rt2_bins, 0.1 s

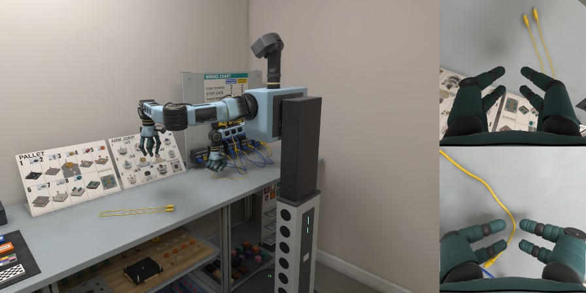R 436 23 35, -6 0 -100, 5 100 -1, 17, tips 19 -16 109, 19 17 109, -19 17 109, -19 -17 109. L 436 454 251, 1 0 -100, -42 91 0, 24, tips 18 20 131, 19 -20 131, -19 -20 131, -19 20 131. Base. Camera -787 1135 626, 71 -66 -25, -68 -73 -2

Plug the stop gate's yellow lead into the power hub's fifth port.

0 129 128 125 128 128 128 212 128 126 128 128 130 128 128 129 128 128 126 128 128 128 128 128 128 128 199 128 128 128 128 128 128 128 128 128 128 128 128 128 128 128
